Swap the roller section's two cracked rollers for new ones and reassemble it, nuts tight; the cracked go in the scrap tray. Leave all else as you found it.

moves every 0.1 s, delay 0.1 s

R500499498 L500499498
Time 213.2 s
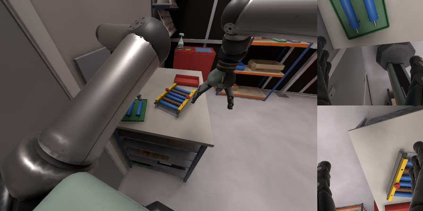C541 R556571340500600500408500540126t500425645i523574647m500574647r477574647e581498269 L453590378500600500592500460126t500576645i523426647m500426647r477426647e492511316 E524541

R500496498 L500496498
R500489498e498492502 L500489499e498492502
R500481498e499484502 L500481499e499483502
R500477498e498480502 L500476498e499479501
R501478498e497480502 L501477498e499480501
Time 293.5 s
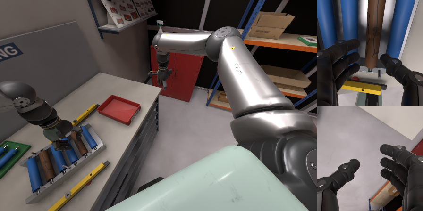C549 R506620403504600509479492597033t500474645i523524646m500524646r477524647e550530341 L391626302495600495569507572032t500525645i523476647m500476646r477476647e368520245 E477549

hold
hold
hold
E510500
E534499
E567499
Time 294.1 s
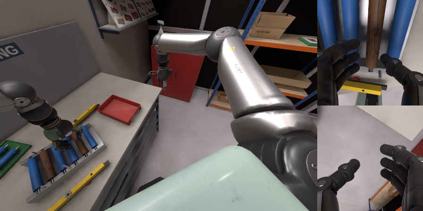C549 R506620403504600509479493597033t500474645i523524646m500524646r477524647e550530341 L391626302495600495569507572032t500525645i523476647m500476646r477476647e368521245 E477549

E599498
E619498
E624498
E611498
E584498
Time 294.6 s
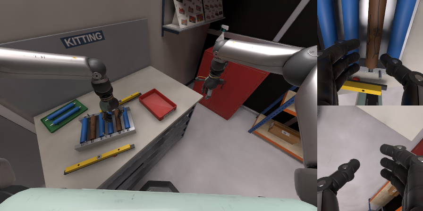C549 R589620377508600505529493595033t500474645i523524646m500524646r477524647e598530302 L440626345493600498595507529032t500525645i523476647m500476646r477476647e392521306 E506548

E549499
hold
hold
hold
hold
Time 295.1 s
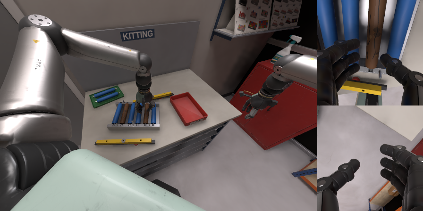C548 R628621344509600503555493583033t500474645i523524646m500524646r477524647e614530269 L476626357493600500600507500032t500525645i523476647m500476646r477476647e419521333 E523548

hold
hold
L500509498
L501519498
L502524499e506518508
L502524500e504523508
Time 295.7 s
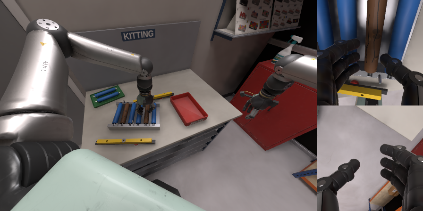C548 R628620343509600503556493583033t500474645i523524646m500524646r477524647e614530269 L477632357493600500600507500032t500525645i523476647m500476646r477476647e420523335 E523548

L500522499
L500517499
L500509498
L500503498
hold
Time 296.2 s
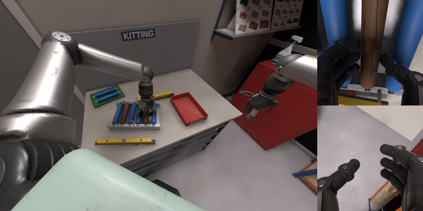C548 R628620343509600503556493583033t500474645i523524646m500524646r477524647e614530269 L477641357493600500600507500031t500524644i523476647m500476646r477476646e421531337 E523548

Lt500502501
Li500501500m500501500r500501500
L500501499i500505500m500504500r500505500
hold
Lt500501500i500499500m500499500r500499500
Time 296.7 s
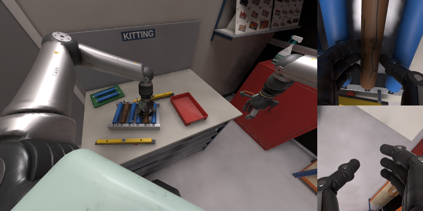C548 R628620343509600503556493583033t500474645i523524646m500524646r477524647e614530269 L477641357493600500600507500029t500524644i523478647m500478646r477478647e422531337 E523548

Lt500487496i500505498m500504499r500505498
L501501499t500474489i500512496m500511496r500511496
L500499499t500467483i500518494m500518494r500518494
L499491499i500518494r500518494
L500482499t500469484i500519493m500518494r500519493
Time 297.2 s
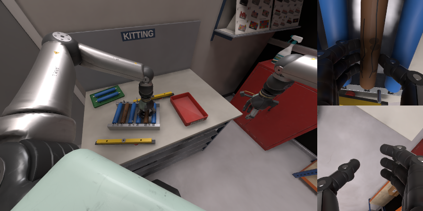C548 R628620343509600503556493583033t500474645i523524646m500524646r477524647e614530269 L477641357493600500600507500025t500521644i523478646m500478646r477478646e421531337 E523548

L502476500m500518494
L504475500500499500500
L510477501
L519479502500498500500
L533484505500495500500
